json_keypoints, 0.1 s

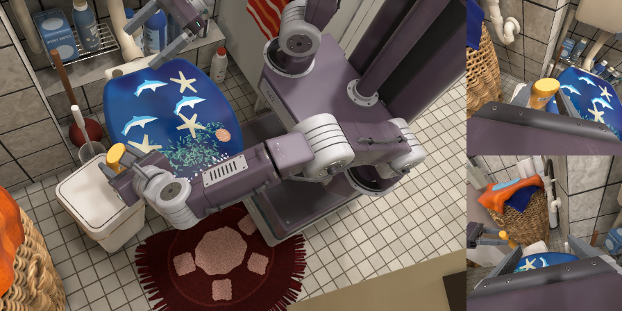R 443 -286 660, 86 9 -50, 7 -100 -5, 110. L 596 -83 579, 19 -76 -62, -97 -25 1, 54. Camera 654 297 1361, -33 -32 -89, -86 49 15
{"right": {"points": [339.9, -296.7, 720.3, 438.5, -221.1, 664.0, 448.1, -350.5, 656.9]}, "left": {"points": [573.0, 8.0, 653.5, 559.7, -92.5, 579.3, 631.7, -74.0, 578.6]}}

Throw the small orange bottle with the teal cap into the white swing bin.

{"right": {"points": [339.8, -296.9, 720.2, 438.4, -221.2, 664.0, 448.1, -350.7, 656.9]}, "left": {"points": [603.3, -4.2, 637.7, 605.4, -102.4, 561.4, 666.9, -79.0, 561.4]}}
